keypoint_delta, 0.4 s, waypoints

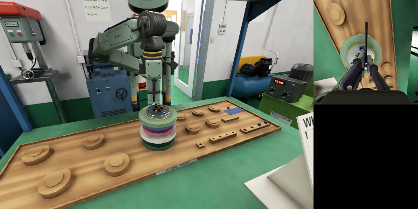R -15 225 489, -1 100 0, -10 0 99, 4. Base. Camera 418, -1 45 89, 100 1 0

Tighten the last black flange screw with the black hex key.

R500508500500500505501500496
